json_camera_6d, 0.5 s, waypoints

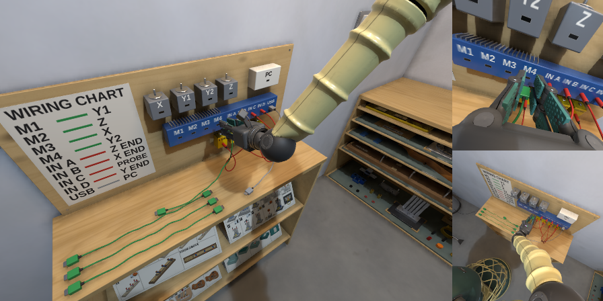R 6 -80 689, -53 -29 80, 83 -36 42, 19. Camera 1387, 1 -77 -64
{"arm": {"position": [0.006, -0.080, 0.689], "rotation": [-0.168, -0.888, -0.429, 0.832, -0.361, 0.421], "gripper": 0.019}}

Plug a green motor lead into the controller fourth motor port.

{"arm": {"position": [-0.002, -0.088, 0.698], "rotation": [-0.163, -0.885, -0.435, 0.833, -0.361, 0.421], "gripper": 0.000}}
